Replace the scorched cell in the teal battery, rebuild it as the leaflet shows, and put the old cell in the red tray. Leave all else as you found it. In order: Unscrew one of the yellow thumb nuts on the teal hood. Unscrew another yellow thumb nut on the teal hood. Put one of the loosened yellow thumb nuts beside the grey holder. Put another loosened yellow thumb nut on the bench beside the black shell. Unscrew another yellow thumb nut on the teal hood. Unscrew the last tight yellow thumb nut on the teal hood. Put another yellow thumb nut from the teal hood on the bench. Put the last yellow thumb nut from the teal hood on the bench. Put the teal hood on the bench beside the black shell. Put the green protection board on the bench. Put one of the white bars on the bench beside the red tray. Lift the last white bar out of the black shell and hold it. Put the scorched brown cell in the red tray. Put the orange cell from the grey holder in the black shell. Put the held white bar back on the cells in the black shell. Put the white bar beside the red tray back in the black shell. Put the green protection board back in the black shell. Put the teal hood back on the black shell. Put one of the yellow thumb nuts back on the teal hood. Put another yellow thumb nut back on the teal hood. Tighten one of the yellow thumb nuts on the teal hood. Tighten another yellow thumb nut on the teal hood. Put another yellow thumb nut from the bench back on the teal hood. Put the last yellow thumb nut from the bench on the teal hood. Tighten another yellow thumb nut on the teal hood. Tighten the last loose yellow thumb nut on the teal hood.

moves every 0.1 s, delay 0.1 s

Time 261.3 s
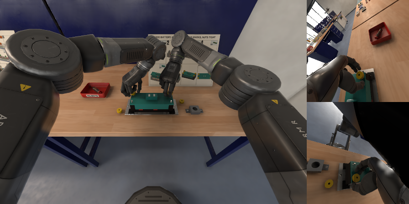C545 R521580348499600499450498413034t515522625i524571625m506571625r490540566l479539559e562541303 L476582349499600501592500539034t515478624i523429625m506429625r490459566l479461559e450522300 E500536

hold
R500499498501500500500 L499499499
hold
hold
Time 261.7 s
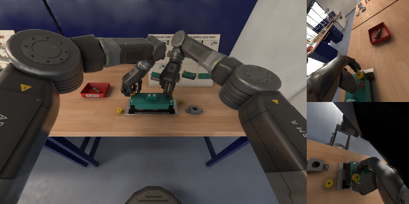C545 R522580348499600499450499413034t515522625i524571625m506571625r490540566l479539559e563541303 L476582349499600501592500539034t515478624i523429625m506429625r490459566l479461559e450523299 E500536

hold
Rt500506500i500495500m500495500 Lt500496500i500504500m500505500
L499499499
Ri500494500 Lt500496500m500505500
Rt500505500i500494500m500495500 Lt500496500i500504500m500505500
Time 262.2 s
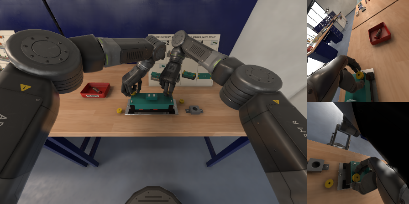C545 R522580348499600499450499413026t515526625i524568626m506567625r490540566l479539559e563540303 L476582349499600501592500539028t515475624i523432625m506432625r490459566l479461559e450522299 E500536

Rt500505500i500494500m500495500 Li500504500m500505500
Rt500500499i500494500 Lt500497500m500505500
Rt500505498i500497499m500498499 Lt500501500i500504500m500501500
R500499499500504500500t501513496i499495498m500495498r500501498l500500499 L500499499500504500500t500493498i500502499m500503498
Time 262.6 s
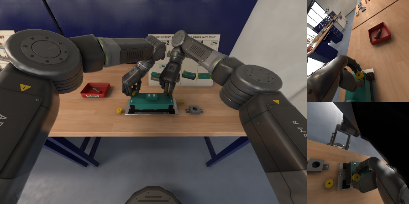C545 R522580348499600499450499413020t515528625i524563626m506564626r490540566l479539559e563540303 L476582349499600501592500539021t515473624i523436625m506437626r490459566l479461559e450522299 E500536

R500499499500523500500t502522493i498492496m500492496r500500497l501500497 L500499499500523500500t501485496i499505498m500506497r500500497l500500497
R500499499500544500500t502523493i498490496m499491496 L500499499500544500500t502478493i499508497m500510496l501500497e478480492
R501499498500555501500t502521493m499490496r500500497 L501498499500554500500t501480494i499509497
R500499498500557501500r500500497l501500498e563498479 L500498499500557500500i499511497r500500497l501499498e465480489
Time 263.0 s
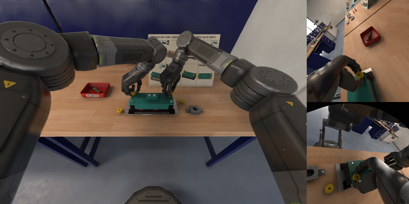C545 R522580348500600499425500434017t515531624i524562625m506564625r490540563l479539557e575541301 L476583349500600501600500507018t516470624i523436625m506438625r490459564l479461557e445518298 E500536

R500499499500558501500l500500498 L500499499500558499500m499510496l501500498
R499499499500557500500t504520494i498490497r500500497l500500498 L500499499500556499500r500500497l500500498e456491487
R499499499501552501500l500500498e532475476 L500499499500551500500r500500497l500500498
R500498499501546501500 L501499499501546500500
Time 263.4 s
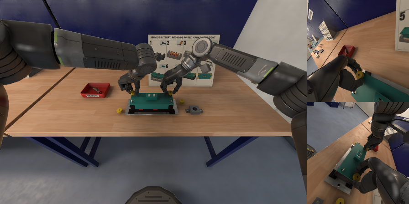C545 R522580350500600500401500511017t514531624i524562625m506564625r491540560l479539555e598539292 L476583350501600501572500431017t516469624i524436625m506438625r490459561l479460555e428512293 E500536

R500498500501544501500r500501498l500501498 L501499499500543499500r500499497l500499498
R500499500500542500500e499468489 L501499499500541499500e464510489
R500499499500540500500 L501499499500539499500
R500499499500540500500r499501499l500501499 L501499499500540500500r499499499l500499498
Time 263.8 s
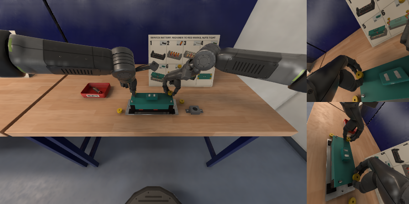C545 R523580350500600501427499569017t515531624i524562625m506563625r491541558l479540552e603526285 L477583350501600501516500401017t515469624i524436625m505438625r490459558l479460553e412514288 E500536

R500499499500541500500e482480502 L501499499500540500500
R501499499500542500500e480491508 L500499499500542499500
R501499499501542500500t504520493r500501499l500501499 L500499499500542499500r500499499
R501499499500542500500 L501499499500541500500
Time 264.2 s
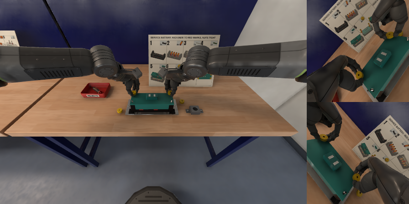C545 R523580350500600501478499598017t514531624i524562625m506563625r490542557l478541552e596517285 L477582349501600500458500409017t515469624i524437625m505438625r490458557l478459551e400521284 E500536

R501499499500541500500 L501499498500540500500e494537509
R501499499500542500500 L501499498500542500500
R501499499500544500500 L501499498500544500500
R501500499500546500500e457498511 L501499498500546500500
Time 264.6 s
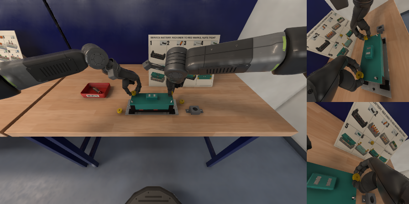C545 R524580349501600501538499592017t515531624i524562625m506563625r490542556l478542551e582512290 L477583349501600499414500449017t515469624i524437625m505438625r490457556l478459551e397535287 E500536

R502500499500551500500 L501499498500551500500
R502500499500555500500 L501499498500556500500
R502500499500556500500e456517512 L502499498500557500500e555505527
R501499498500556500500 L502499498501557501500
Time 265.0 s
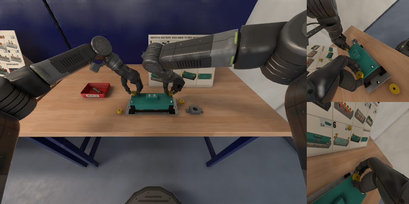C545 R524580349501600501591499542017t516531624i524562625m505563625r490542556l478542551e564514295 L477583348501600498402501520017t515469624i524437625m505438625r490457556l478459551e409543296 E500536

R501499498500556500500 L501499498501557501500
R501500498499546500500e470523507 L501499498500547501500e563493513
R501499498500524500500 L501499498500525501500
hold
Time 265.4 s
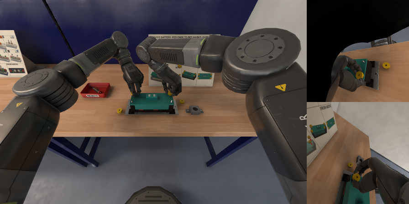C545 R523580347501600499594499466017t516531624i524562625m505563625r490542556l478542551e549522298 L476583348501600498445502583017t516470624i524437625m505439625r490457556l478459551e434542303 E500536

hold
Rt501520493i498488496r500501500
Rt500511497i499494498m500495498 Lt500489497i499505498m500504498
Rt500501500i500499500m500499500r500499500 Lt500499500i500501500m500501500
Rt500499500i500501500m500501500r500499500 Lt500501500i500499500m500499500
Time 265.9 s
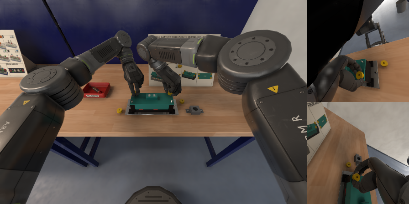C545 R523580347501600500592499460017t516531624i524562625m505563625r490543556l478542551e548523298 L476582348500600498451502587017t517470624i524437625m505439625r490457556l478459551e437541303 E500536

R501500498t500499500i500502500m500502500 L500498498t500501500i500498500m500498500
R501500498500489500500t500499500i499502500m500502500 L499498498501489501500t500501500i500498500m500497500
R502499499500468500500t500498500i499503500m500503500 L499499499501468501500t500502500i500497500m500497500
R502498499500451500500t499494500i500507500m500506500r500499502l500499501 L499499499500451501500t499505499i500494500m500492500r500502502l500502502e443503486
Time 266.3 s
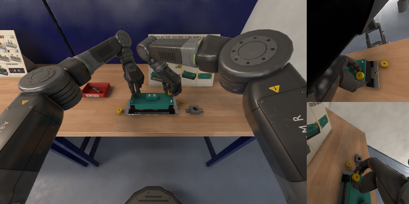C545 R523580347501600500594499466022t516528625i524564625m505564625r490542556l478542551e549522298 L476582348499600499445500584022t517473624i524435625m505437625r490457556l478459551e434541303 E500536

R501498498500443500500t499494499i500506500r500499506l501498505 L499499498500443500500t499505500r500502506l500502505
R500498498500443500500t499495499m501504500r500499506l500498504e542488492 L500498498501442499500t499503500m501494500r500500505l500501504e441496475
R501499499500442500500t499499500l501498504 L501499499501441499500r500501503l501500503
R501499500500446501500r500500502l500499504 L501499499501445499500t499500500r500500502l501500504e461484474
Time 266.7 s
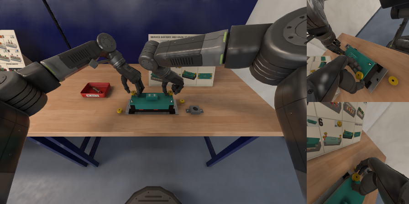C545 R524580348501600500591499542034t516522624i524571626m506570625r490541561l478540554e564514295 L477583348499600499403499522033t516478624i524430625m506430625r490459561l478460555e410541296 E500536

R501499500500451501500m500501500r500500502l501499504 L501499499500450499500r500500502l501501504e473477477
R501499499501455500500r500500502l500500503 L501498499501454499500r500500502
R501499499501458500500r500500502e538507489 L501498499501458499500r500500502l500500502e493471487
R501499499500459501500r500500502 L501498499501458499500r500500502
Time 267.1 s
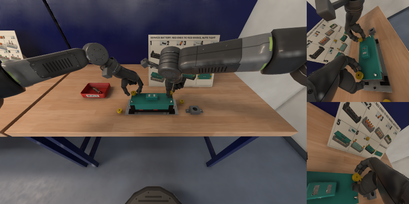C545 R524580349501600501540499592034t515522625i524571626m506571625r490541564l479539559e582514291 L477583349500600499413499451034t515478624i524429625m506429625r490459563l479461559e397533287 E500536

R501499499500460501500 L501498499500459500500r500500502
R501500499500459500500e530516491 L501499499500458500500
R501499500500459500500 L501499499500458500500e516490507
R501499500499459501500 L500499499500458500500
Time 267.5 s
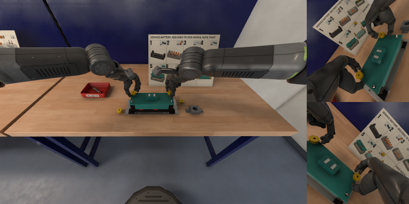C545 R523580349501600501480499598034t515522625i524571626m506571625r490541566l478539559e597519286 L477582349501600499456500410034t515478624i524429625m506429625r490459565l479461560e400520284 E500536

R500499500499458501500 L500499499500458500500
R500499500500459501500 L501499499500458500500
R501499500500459501500e504540510 L501499499500458500500
R501499499500456500500 L500499499500456501500
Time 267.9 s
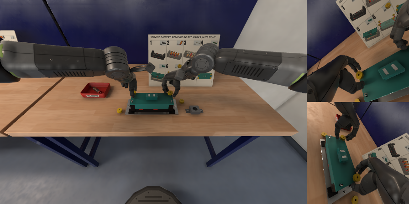C545 R522580350500600501428499569034t515522625i524571626m506571625r490541566l478539559e603529286 L477582349502600500515500401034t515478624i524429625m506429625r490459566l479461560e410517289 E500536

R501500499500454500500 L500499499499454501500e544494514
R499499499500449500500 L500499499499449500500
R499499499500446500500 L499499498500446500500e549502513
R499500499500443500500 L500500498499443500500
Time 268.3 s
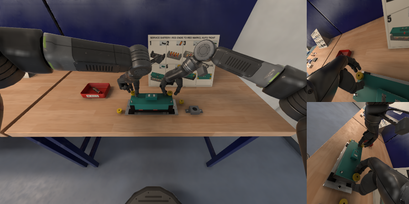C545 R522580350499600500400499509034t515522625i524571626m506571625r490541566l478539559e598542293 L476582350501600502574500433034t515478624i524429625m506429625r490459566l479461560e426515294 E500536

R499499499501443500500 L501499498499443500500e546515512
R499499499500443500500 L501500498499444500500
R499498498500448499500e430489513 L500499498500448500500e534520508
R498498498500466498500 L499499498500466500500
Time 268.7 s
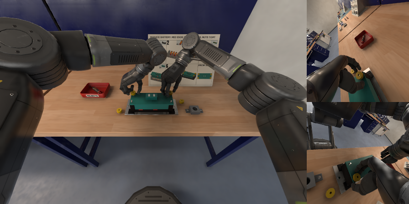C545 R522580348497600499426498432034t515522625i524571626m506571625r490541566l478539559e574544302 L476582349499600502600500510034t515478624i524429625m506429625r490459566l479461560e445520298 E500536

R499497498501486498500 L499499498500487500500
hold
L501499498
hold
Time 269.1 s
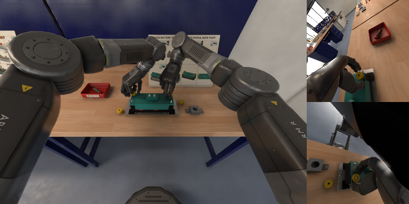C545 R522580348498600499450498413034t515522625i524571626m506571625r490541566l478539559e563542304 L476583349499600501592500539034t515478624i524429625m506429625r490459566l479461560e450523300 E500536

hold
Rt500506500i500494500m500495500 Lt500495500i499504500m500504500
L499498499
Ri500494500m500495500 Lm500504500
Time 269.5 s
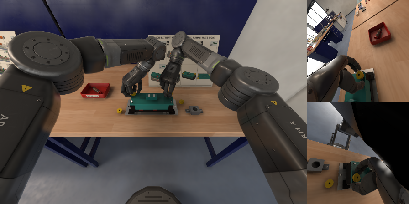C545 R522581348499600499450498413032t515523625i524570626m506571625r490541566l478539559e563542303 L476583349499600501592500539033t515477624i524430625m506429625r490459566l479461560e450523300 E500536

Rt500505500i500494500m500495500 L499499499t500496500i500503500m500505500
R500499499t500502500i500494500m500495500 Lt500496500i500503500
Rt500500499i500494500m500495500 Li500503500m500505500
Rt500505499i499496499m500498499 L499499499t500501500i500504500m500505500
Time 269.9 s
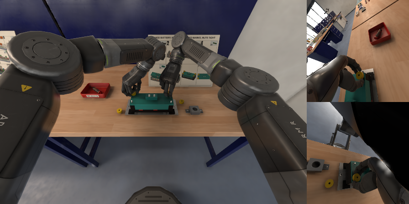C545 R522580348499600499450499413021t515528625i524563626m506565625r490541566l478539559e562542304 L476583349499600501592500539022t515472624i523435625m506435625r490459566l479461560e450523300 E500536

R500499498500504500500t501513496i498493497m500495497r500500498l501500499 L499499499500504500500i500499500m500505500
R500499499500523500500t502522494i498490496m500492496r500500497l501500497e530500497 L499500499500523500500t500492498i500502500m500502499l500500499e491487497
R500499499500544500500t502523492i498489496m499491496 L500500499500544500500t501482495i499505498m500504497r500500497l500500497
R501498498500555500500t502522493r500500497e567499483 L501499499500554500500t502476492i499509497m499507496l501500497
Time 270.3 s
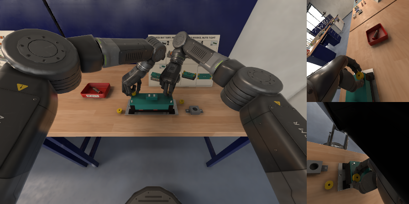C545 R522580348499600499439499421018t515529624i524562625m507563625r490541564l479539558e568542303 L476582349499600501597500526021t515473624i524435625m506439625r490459566l479461560e448521299 E500536

R500498498501558501500t503521493m499490496r500500497l501500498 L500499499500557500500t501479493i499509497r500500497
R500498499501559501500l501501498 L499499499500557499500i499511497m499509497r500500497l501499498e458485487
R500498499500557501500r500500497l500501498 L499499499500556499500l501500498
R499498499500552501500l500500498e531477477 L499499499500551500500r500500497l500500498
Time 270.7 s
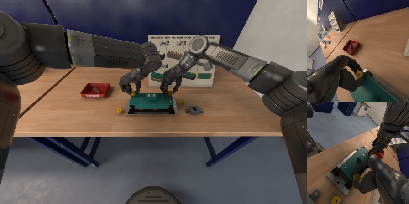C545 R522580349500600500400500490017t514531624i524562625m506564625r491540561l480539555e594540295 L476583350500600501585500447017t516469624i524436625m505438625r490459562l479460556e433512294 E500536

R499498500501548501500r499500497l500500498e518466480 L500499499500547500500i498510497r500500497l500500498
R500498500501544501500 L500499499500543500500t500483495i498509497m501507497l500500498
R500498500500541500500 L500499499500540499500t500487497i498507498m501506498r500499497l500499498e465509489
R500498500500539500500t504520493r500501499l500501499 L500499499500539499500l500499498
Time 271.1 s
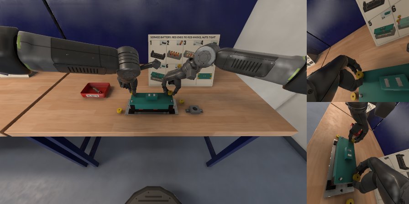C545 R522580350499600501418499558017t514530624i524561625m506564625r490540558l479540553e603528286 L477583349500600500530500405017t516469624i524436625m505438625r490460559l479460554e415513289 E500536

R501498499501540500500 L501499499500540499500t500487496
R501499499500541500500e484481501 L501499499500541500500t501485495i499508498m500507497r499499499l500499499
R501499499500543500500i498489496r500501499l500501499e480493509 L501499498500542500500t501481494i499510497m500509496l500499499
R501498499500543500500 L501499499500542500500r499499499
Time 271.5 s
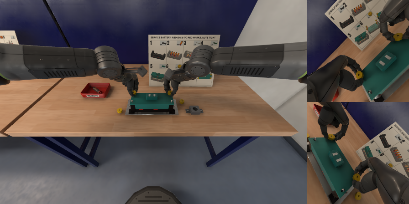C545 R523580350500600501463499593017t515531624i524562626m506564625r490541557l479541552e598517284 L477583349501600500472500404018t515469624i523436625m506438625r490459557l478459552e402519285 E500536

R501498499500541500500 L502499499500541500500t501481494r500499499
R501498499500541500500t501520494r500501499 L502499498501541499500t502481493e491538507
R501498498500543500500 L501499498501542499500
R501498498500543500500e458493511 L501499499500543500500
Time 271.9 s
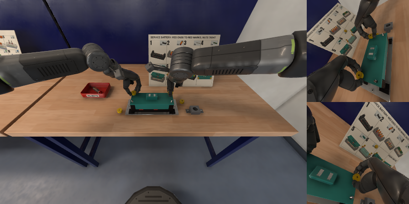C545 R524580350500600501524499597017t516531624i524562625m506564625r490542556l478542551e586514289 L477583349501600499423500437017t514469624i524437625m506438625r490457556l478458551e396531285 E500536

R501499498500546500500 L502499499500547501500t501483495m500508497
R502499499500551500500 L502499498500552501500t501482494
R502499499500555500500e452509512 L502499498500556500500t501480494i498510497
R501499498500557500500 L501499498500558500500m500509496
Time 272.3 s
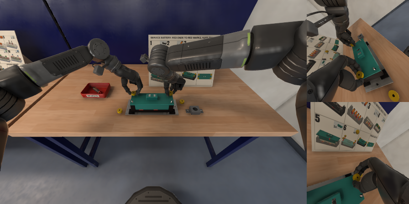C545 R524580349501600501580499561017t514530624i524561625m506564625r490543556l478542551e569513294 L477583349500600499400500499017t516469624i524436625m506438625r490457556l478458551e404542293 E500536

R501499497500556499500t505520493 L501499498500557501500
R501499497500556500500t506514496i498493498m500492497 L501500498500557501500e572496521
R501499497499546500500t507516495i498492498m500491497e470522507 L501500497500547501500t498481493
R500499496499525500500t507518494i498491497m500490496 L500499497500526502500t495481493m500507497
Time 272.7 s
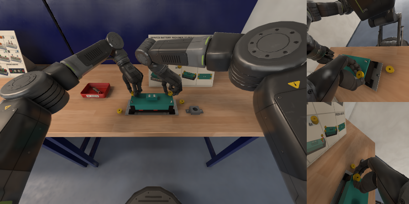C545 R524580348501600500598499482016t512531624i524561625m506564625r490543556l478542551e552521298 L477583348501600499432501573017t519469624i524436625m506439624r490457556l478458551e428543302 E500536

Rt508521493m500489496
Rt510520493 Lt492481493m500505498
hold
R500500498500500500500i497491496m499489495
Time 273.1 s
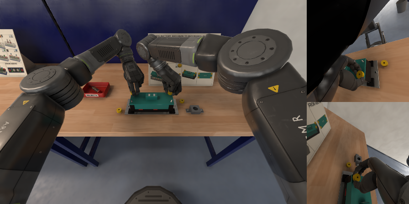C545 R523579347501600499592499461016t511531624i525560625m507564625r490543556l478542551e548522298 L476582348500600499450501587016t521469624i524435625m506440624r490457556l478458551e436541303 E500536

Rt508516495i497492497m499491496 Lt494485495i499509497m500504498
Rt503506499i499497499m500496499 Lt497494498i500503499m500502499
R500499497t500499500i500501500m500501500 L498499497t500501500i500499500m500499500
Ri500502500m500501500 Lt500501500i500499500
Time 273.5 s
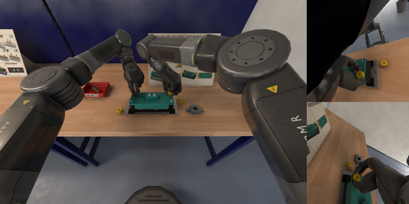C545 R523580347502600499592498460017t511530624i525560625m507564625r490543556l478542551e547523298 L476582348499600499450501587017t521470624i524435625m506440624r490457556l478458551e436541303 E500536

R500498497t501499500i500502500m500502500 Lt500501500i500498500m500498500e503497499
R500494498t501498500i500502500m500503500 L499495498t500502500i500497500m500497500
R501488499500498500500t501495500i500505500m500505500r500500501l500500501e496493497 L498488498501499500500t499505500i500495500m501492500r500500501l500500501e503489498
R505484500500491500500t502492500i500510500m500507500r500500503l500499504e504490496 L495484495501491500500t496508500i500494500m501489500r500500503l500502504e486488497
